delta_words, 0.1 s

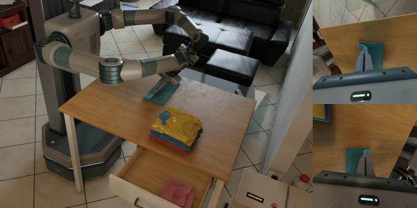R 65 883 1245, -37 88 29, -80 -46 39, 3. L 168 885 1447, -48 87 4, 80 46 -40, 4. Base. Camera 1728, 5 62 78, 100 -7 0

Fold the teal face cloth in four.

R right 22 down 26 near 9 tipaway 1 ccw 1 tipleft 5 close 3 L right 21 down 24 near 8 tipaway 2 tipleft 4 open 2 B500500500
